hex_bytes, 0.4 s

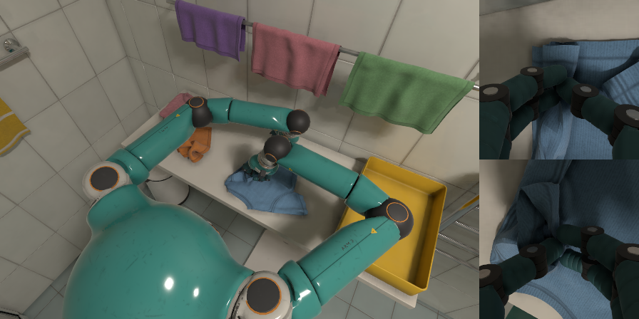R 32 763 521, -23 93 29, 94 29 -16, 0, tips 0 -6 143, 12 6 145, -12 7 145. L 136 774 685, -9 87 48, 73 39 -56, 0, tips 0 7 145, 12 -2 146, -12 -6 147. Base. Camera 1667, -2 79 61, 100 2 0

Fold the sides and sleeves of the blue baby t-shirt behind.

7F780782367C7067BFD818007278398008B48228008BD82B7FA80480572481E7A6DB88008B181E80075D80E800756811800800800
